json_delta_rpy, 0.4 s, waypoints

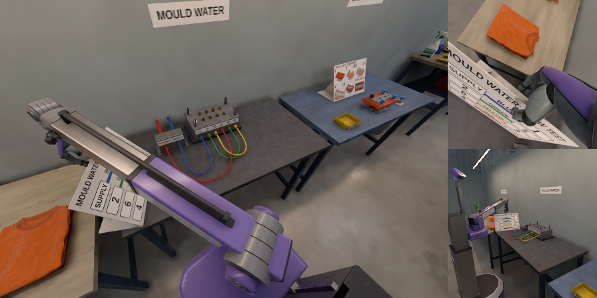R 690 314 266, -23 -45 -86, 35 79 -50, 40, tips 15 20 122, 23 75 123, 7 75 123, -8 31 78, -18 32 70. Base. Camera 19 125 808, 53 -40 -75, -60 -80 0

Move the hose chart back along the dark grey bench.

{"arm": {"position": {"x": -9.4, "y": -18.5, "z": -36.0}, "rotation": {"roll": 0.0, "pitch": 0.0, "yaw": 0.1}, "thumb": {"thumb_x": 0.1, "thumb_y": -0.1, "thumb_z": 0.0}, "middle": {"middle_x": 0.0, "middle_y": 0.4, "middle_z": 0.0}, "ring": {"ring_x": -0.4, "ring_y": 0.5, "ring_z": -0.9}, "little": {"little_x": 0.6, "little_y": 0.0, "little_z": 0.5}}, "base": {"forward": 0.0, "left": 0.3, "turn_left": 0.0}}
